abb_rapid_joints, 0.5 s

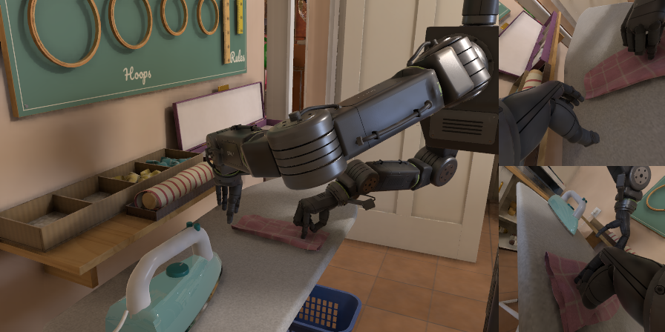R joints 8 13 -61 108 -4 -42 20, 354 131 890, 25 29 -92, 59 71 38, 0, tips 18 37 67, 14 40 105, 5 36 62, -8 34 56, -19 32 50. L joints 56 62 -73 102 84 -49 -33, 491 238 958, 4 12 -99, -43 90 9, 60, tips 12 -3 104, 18 -76 105, 4 -76 105, -10 -76 102, -23 -76 91. Torso joints 834. Base. Camera -9 1013 1366, 48 -82 -30, -86 -50 0
T_ROB_R: MoveAbsJ [7.7,13.1,-61.1,107.8,-4.1,-42.3,19.7], vmax, fine, tool0;
T_ROB_R: g_MoveTo 0.0;
T_ROB_R: Set_thumb [17.9,36.9,67.4];
T_ROB_R: Set_index [14.4,40.3,104.6];
T_ROB_R: Set_middle [4.9,36.5,62.5];
T_ROB_R: Set_ring [-8.4,33.9,55.9];
T_ROB_R: Set_little [-18.5,32.1,50.2];
T_ROB_L: MoveAbsJ [55.5,61.8,-73.3,101.7,83.8,-49.3,-32.7], vmax, fine, tool0;
T_ROB_L: g_MoveTo 60.4;
T_ROB_L: Set_thumb [12.5,-2.9,104.5];
T_ROB_L: Set_index [17.8,-75.7,105.5];
T_ROB_L: Set_middle [3.9,-75.9,105.1];
T_ROB_L: Set_ring [-10.5,-76.1,102.4];
T_ROB_L: Set_little [-22.6,-75.7,91.4];
Set_torso [833.9];
Set_base [0.0,0.0,0.0];

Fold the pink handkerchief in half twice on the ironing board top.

T_ROB_R: MoveAbsJ [3.8,13.8,-61.7,110.6,-7.8,-42.9,20.2], vmax, fine, tool0;
T_ROB_R: Set_thumb [17.7,36.7,67.7];
T_ROB_R: Set_index [13.6,43.0,105.2];
T_ROB_R: Set_middle [4.9,36.3,62.9];
T_ROB_R: Set_ring [-8.6,33.3,55.7];
T_ROB_R: Set_little [-18.5,32.2,50.1];
T_ROB_L: g_MoveTo 60.5;
T_ROB_L: Set_thumb [12.5,-3.4,104.5];
T_ROB_L: Set_index [17.7,-75.3,105.4];
T_ROB_L: Set_middle [3.9,-76.1,105.2];
T_ROB_L: Set_ring [-10.4,-75.6,102.5];
T_ROB_L: Set_little [-22.9,-76.8,91.4];
Set_base [-0.1,-0.1,0.0];
